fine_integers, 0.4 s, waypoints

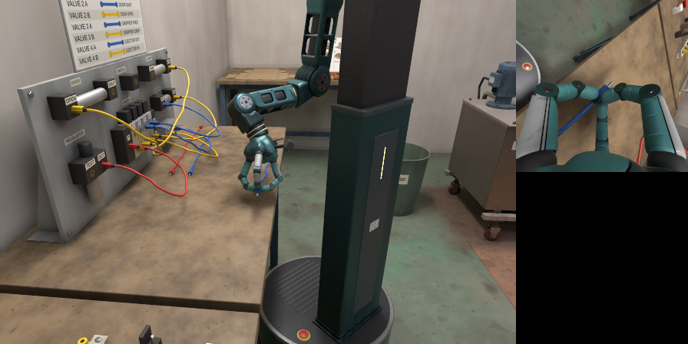R -24 341 846, -46 48 -75, 36 87 33, 9, tips 0 -15 136, 7 4 132, -14 8 136. Base. Camera -690 864 1290, 71 -56 -42, -62 -78 -2
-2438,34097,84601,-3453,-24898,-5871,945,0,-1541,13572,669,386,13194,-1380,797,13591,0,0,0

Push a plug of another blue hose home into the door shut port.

5389,40977,92354,-9315,-24155,-8525,0,0,-1090,13264,638,326,13177,-781,148,13090,-9,0,1
